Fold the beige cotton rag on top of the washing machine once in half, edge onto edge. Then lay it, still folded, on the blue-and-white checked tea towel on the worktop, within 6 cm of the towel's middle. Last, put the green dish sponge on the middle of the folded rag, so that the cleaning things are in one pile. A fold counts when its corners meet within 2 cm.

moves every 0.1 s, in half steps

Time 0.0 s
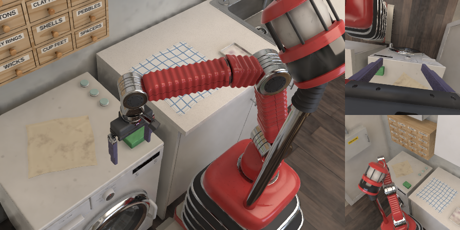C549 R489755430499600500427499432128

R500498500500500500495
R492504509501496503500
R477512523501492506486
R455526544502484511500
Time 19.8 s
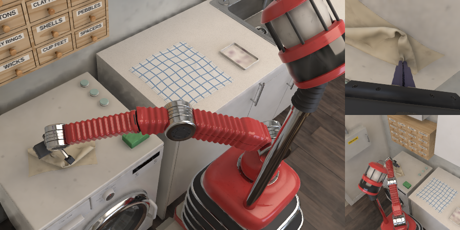C549 R406813466469587539423501436003

hold
hold
hold
hold
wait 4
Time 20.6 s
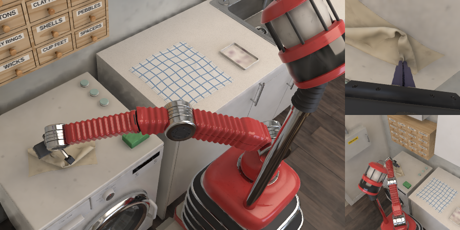C549 R406813466469587539423501436003

hold
hold
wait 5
R499484497503494499500
R497470493508486496500
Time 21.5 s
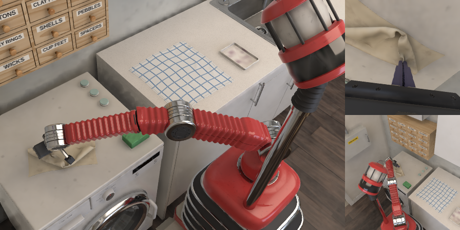C549 R406812466468586539424501435003

R496464488515478493500
R494470484520474492500
R492472480522470493500
R491474477522468493500
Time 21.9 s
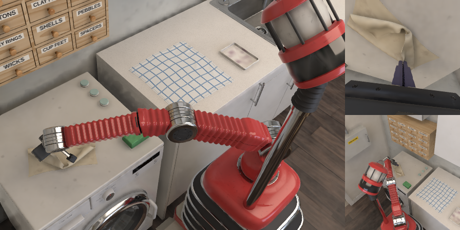C549 R405806463465583544437514424003

R491478474522468493500
R489482473523470491500
R490486472523470491500
R490488469521468490500
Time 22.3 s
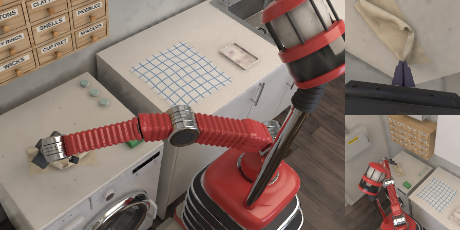C549 R403803457460578548456530415003

R489490470520468492500
R488498468522468493500
R490502469522468493500
R489504470522470493500
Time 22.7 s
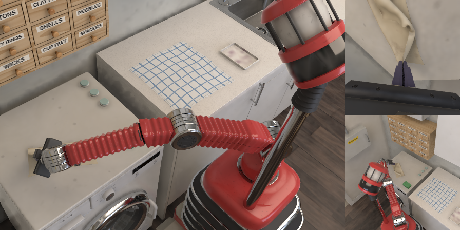C549 R400802451453573550478545413003

R489506473520470492500
R492510473521468490500
R491514477521468490500
R493522478520470492500
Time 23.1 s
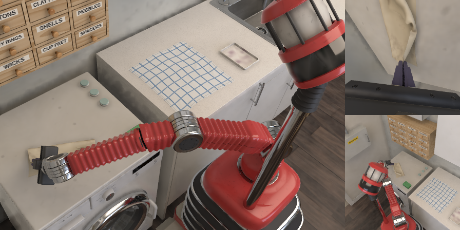C549 R398805446447569550500558419003

R494530481515480496500
R496530485508488498513
R498522492
R498506499
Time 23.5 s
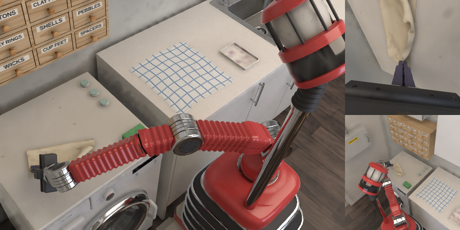C549 R397811443444567549509564424003

hold
hold
hold
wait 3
R507494483
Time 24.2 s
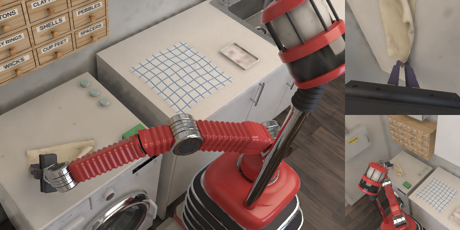C549 R397811443444567549509564423016

R510486468
R511466459
R510448468501498498503
R515446481500490493500
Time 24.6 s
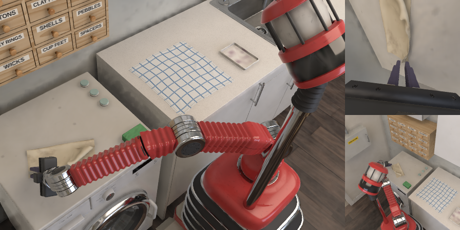C549 R399805436444567549510564424016

R519458501499480484500
R521476515499472480500
R523490520499470477505
R524500521499468477500
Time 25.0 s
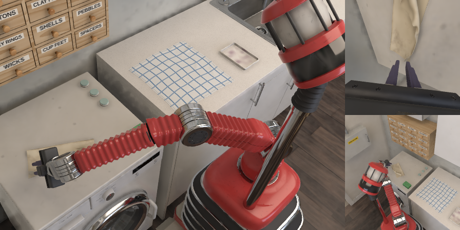C549 R403800438445574539530561427021

R523500523497468476500
R524500521497468476500
R523500523497470476503
R524500521500470476500
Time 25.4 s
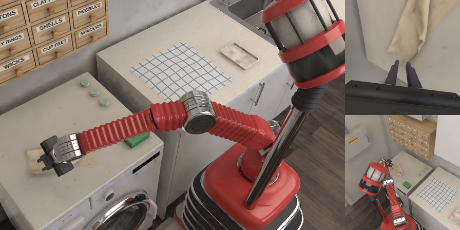C549 R408800443450583526555554436024

R524500521500468476500
R524500521499468477500
R526500522497468476503
R524498521499470477500
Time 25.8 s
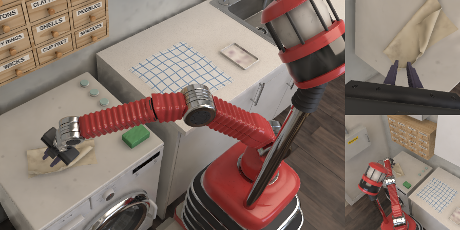C549 R413801447459590515576543450027

R524498521499468477500
R526498522499468477500
R527500524497468476504
R527500524500470476500
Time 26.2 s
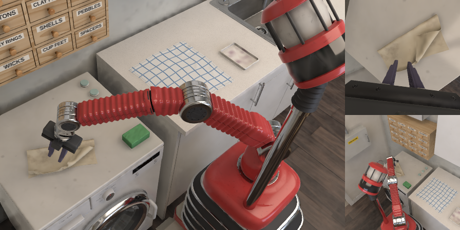C549 R418801452472596507591529469031

R527498524500470476500
R527496524499468477500
R528498526499468477503
R528500526499468477500
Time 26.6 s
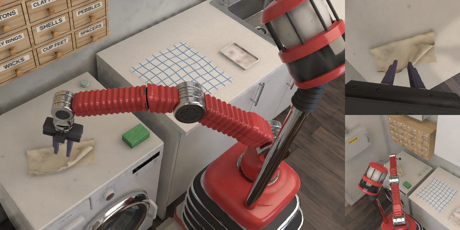C549 R423801457486599502599514490034

R530502530499472477500
R532512534500478483500
R533524537499484487500
R530532535500492493500
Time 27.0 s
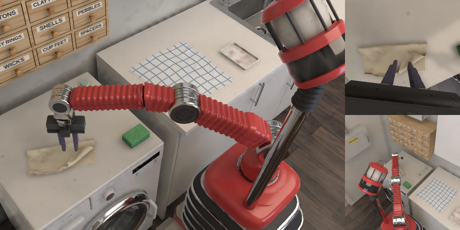C549 R430804463499600500600501507034

R524532529
R514518515
R505506506
R500498500
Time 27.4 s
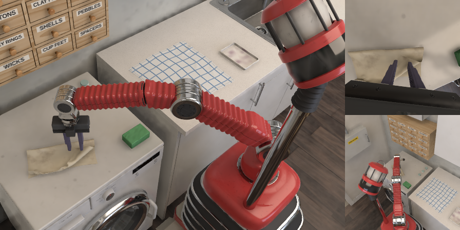C549 R433808467500600500600500508034

hold
R500498500
R500502500500506500500
R499506502500512500500
R499508504500514500500
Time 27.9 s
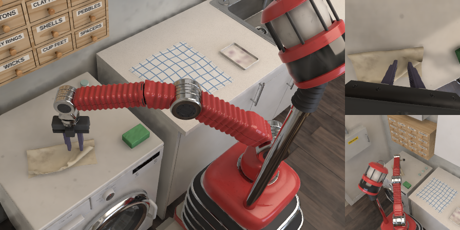C549 R432810468500600500600500503034

R499508504500514500500
R501508503500514500500
R499508502500514500500
R499508502500512500500
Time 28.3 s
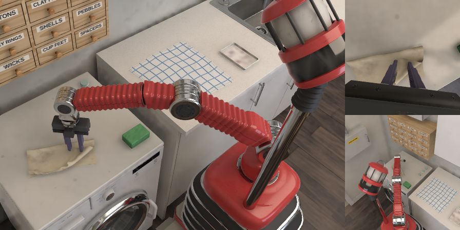C549 R432812468500600500600500493034

R499508502500510500500
R502508501500508500500
R500508500
R501508498
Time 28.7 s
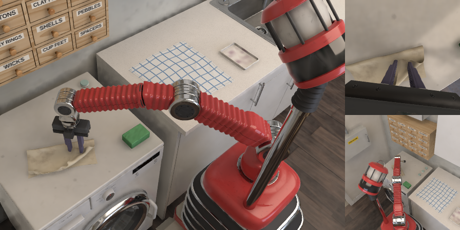C549 R432814469500600500599500488034

R501508498
R501508498
R500508500
R500508500
R500498500
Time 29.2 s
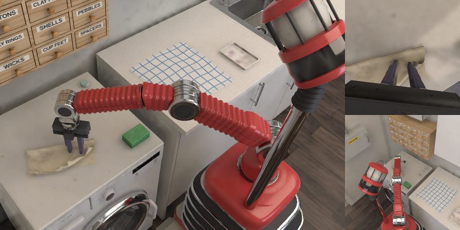C549 R432815469500600500599500488035

hold
hold
hold
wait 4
R500498500502498501500
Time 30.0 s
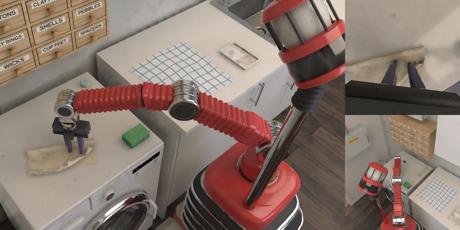C549 R432815469500600500599500488034

R503498499502498501490
R506498499502498501490
R507498500500500500490
R508500498
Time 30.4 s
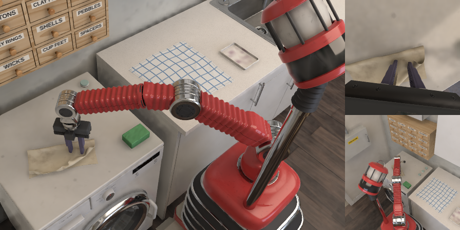C549 R433815469500600501599500490034

R510500500
R508498498500500500490
R508498498500500500490
R506498499500500500494
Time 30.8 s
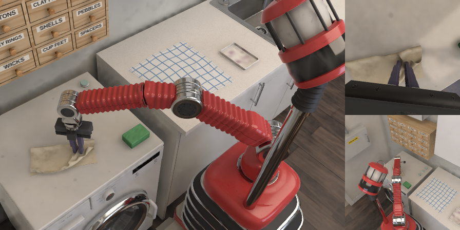C549 R435815468500600500599500489014

hold
hold
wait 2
R503494499
R506490499499500502495
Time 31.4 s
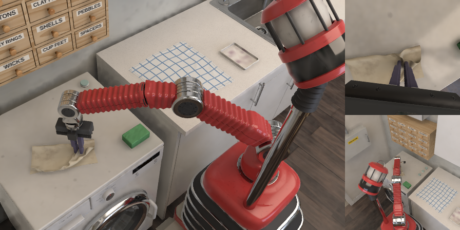C549 R435815468500600500599500489011

R504492498499500502495
R501496498500500500495
R500498500
hold
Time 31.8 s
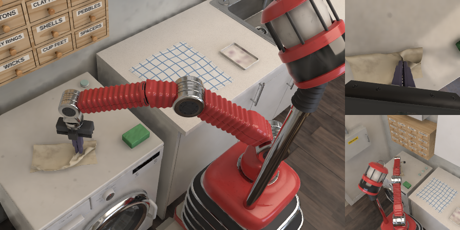C549 R436814468500600500599500489003

hold
hold
hold
hold
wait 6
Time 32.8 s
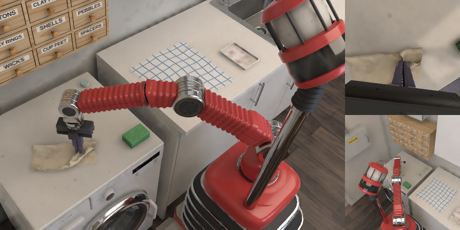C549 R436814468500600500599500489003

hold
hold
hold
hold
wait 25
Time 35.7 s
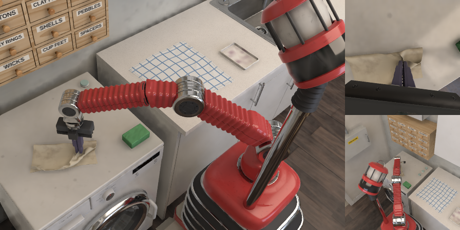C549 R436814468500600500599500489003

hold
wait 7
R501486498502506504500
R504474498505512506500
R506468495508520510500
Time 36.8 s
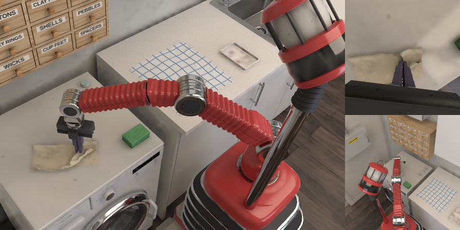C549 R436812468498600502599502486003

R508476496511524512500
R505480496511524512500
R505486496509518508500
hold
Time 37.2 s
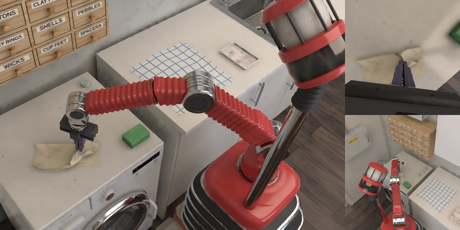C549 R437809467491599509595511471003

hold
R502498501500500500500
hold
hold
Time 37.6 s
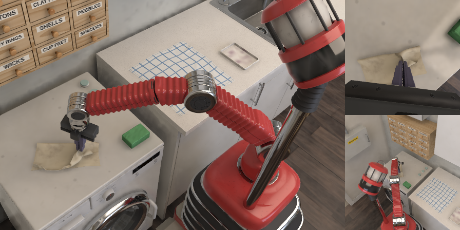C549 R437808467490599510595512470003

R500498500
R497500501
R492510502495490494500
R487522505491478489500
R481530506487472487500
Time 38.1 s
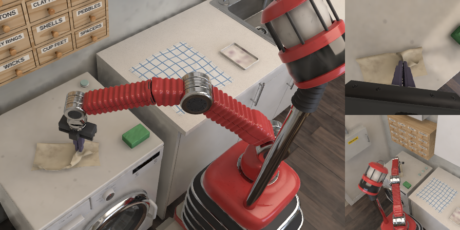C549 R436811468494600506597507476003

R481528504487474487512
R488518504492484490500
R496506502
hold
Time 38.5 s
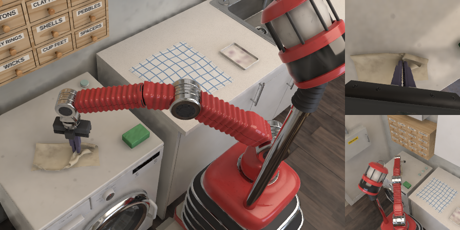C549 R433815469501600500599499489009

hold
hold
hold
R500494500
R500492500
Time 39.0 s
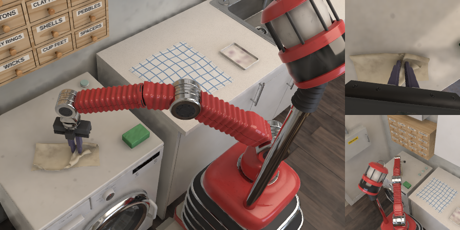C549 R433815469500600500599500488015

R500490500
R501490498
hold
hold
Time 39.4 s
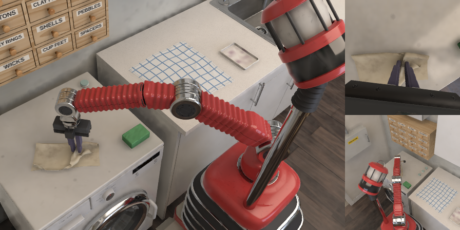C549 R433813469500600500599500488015

hold
R497496501500498500500
R497494501500498500493
R497496501500498500493
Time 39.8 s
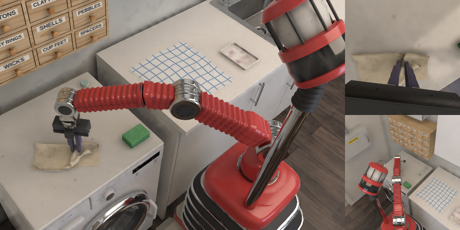C549 R433813469500600500599500489015

R498496499499500502493
R500498500
hold
R501498498500500500495
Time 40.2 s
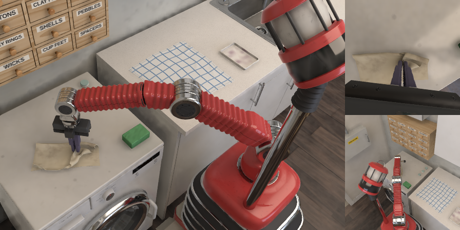C549 R432813469500600500599500489006

hold
hold
hold
hold
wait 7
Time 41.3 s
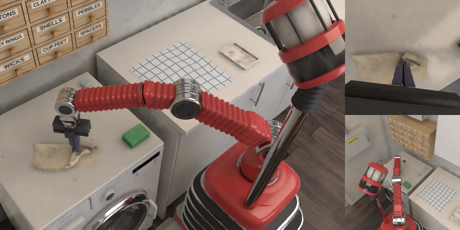C549 R432813469500600500599500489003

hold
hold
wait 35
R500486500
R500474500
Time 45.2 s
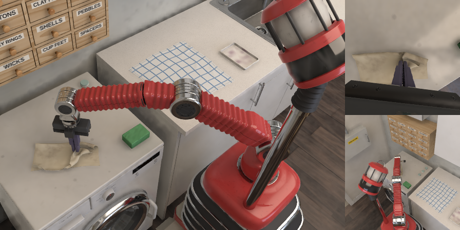C549 R432811469500600500599500489003

R500466500
R500468500
R502478501
hold
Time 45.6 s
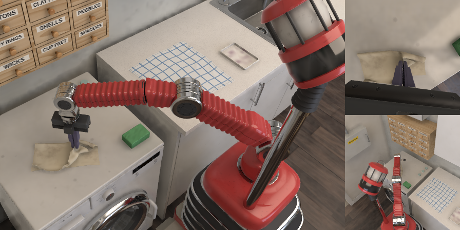C549 R433807469500600500599500489003

hold
hold
R501510498
R501520498501500498500
R501528498
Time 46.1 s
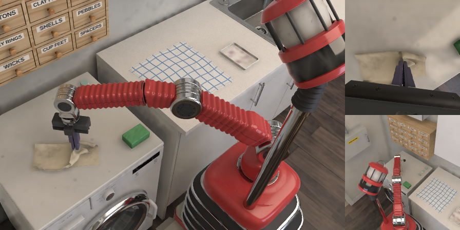C549 R433809469500600500599500489003

R500526500500500500507
R500516500
hold
hold
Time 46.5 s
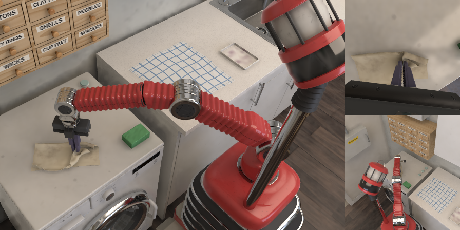C549 R432813469500600500599500489010

hold
R500498500500500500497
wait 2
R501496498502500501509
hold
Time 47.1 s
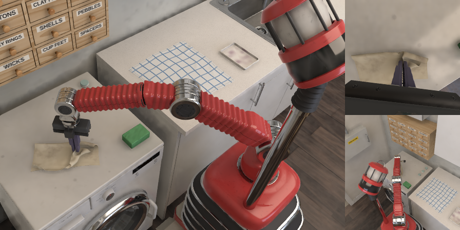C549 R433813469500600500599500489004

hold
R500494500
R499490497
R501488496
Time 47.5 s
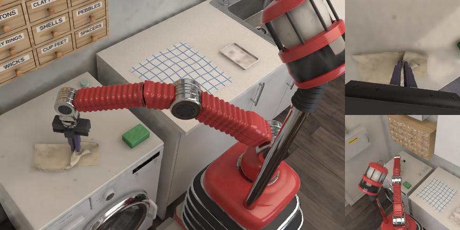C549 R432812468500600501599500489009

R501488496
R501492496
hold
hold
hold
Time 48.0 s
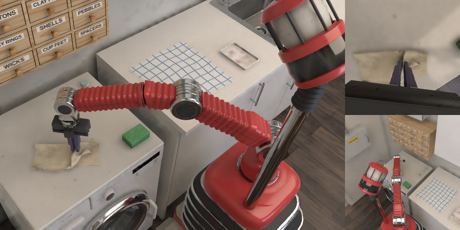C549 R432811468500600501599500489009

R502494501498500499500
R503490499498502499495
hold
R501494498
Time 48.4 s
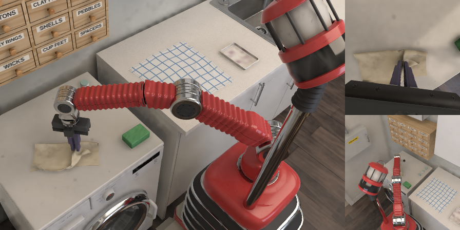C549 R433810468500600500599500488009

hold
hold
hold
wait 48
R501488498
